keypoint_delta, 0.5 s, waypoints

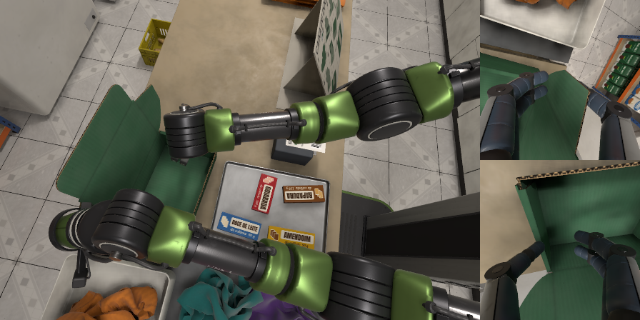R -111 625 257, -27 96 -1, -29 -10 -95, 41, tips 0 -30 146, 12 28 147, -12 28 147. L -270 547 31, -33 94 -1, -94 -33 -2, 33, tips 0 26 145, 12 -24 147, -12 -25 147. Base. Camera 727, 5 94 34, 100 -5 0

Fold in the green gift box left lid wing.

R502525504503505497499497479t500491503i500500500m500500499 L531501492497499498506502501t500500500i500500500m500501500 B500500500
